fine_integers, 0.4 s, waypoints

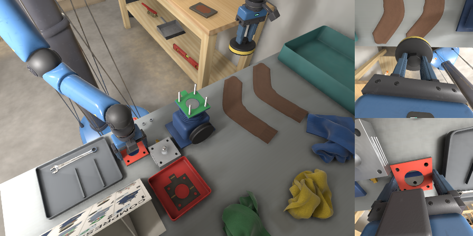R 504 -244 875, 0 0 -100, -46 -89 0, 92. L 689 298 1107, 0 0 -100, -60 -80 0, 36. Base. Camera 830 -452 1589, -29 49 -82, 86 51 0
50450,-24383,87487,-30523,7380,43,9178,68869,29816,110699,29749,-10007,16,3607,0,0,0

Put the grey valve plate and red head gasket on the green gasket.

54385,-18576,101785,-30538,7388,-3,8179,68817,29827,110759,29746,-10004,40,0,11,1,0
